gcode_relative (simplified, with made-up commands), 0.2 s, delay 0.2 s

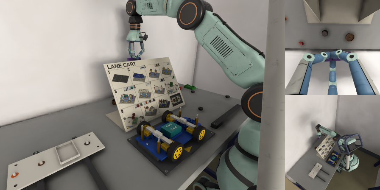R 592 29 262, 5 0 -100, 50 87 2, 10, tips 0 -12 144, 7 -4 140, -16 10 146. Base. Camera -90 543 360, 71 -60 -37, -64 -77 0

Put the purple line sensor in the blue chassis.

G91 G1 X-43.8 Y0.4 Z14.7 A0.0 B0.0 C0.0 S0.0
M100 (thumb) 0.0 -1.0 1.1
M100 (index) 1.9 1.3 1.2
M100 (middle) -1.7 1.6 1.3
